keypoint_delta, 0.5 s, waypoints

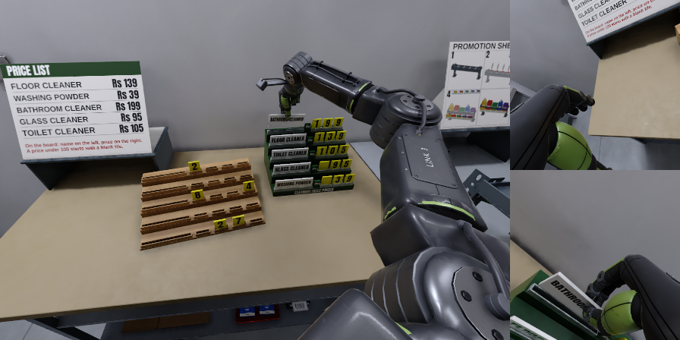R 119 340 713, 16 98 8, -13 -6 99, 1, tips 15 38 124, 24 54 125, 6 54 125, -10 43 56, -22 42 51. L -474 234 100, 0 100 0, 59 0 -81, 96, tips 15 12 123, 21 -106 124, 4 -106 125, -13 -107 122, -28 -104 102. Base. Head -36 40. Camera 570, 0 64 76, 100 0 0

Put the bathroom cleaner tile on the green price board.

R488506497520496511520496501t501509497i499495498m499495498r501500500l501499500 L500500499 B500500500
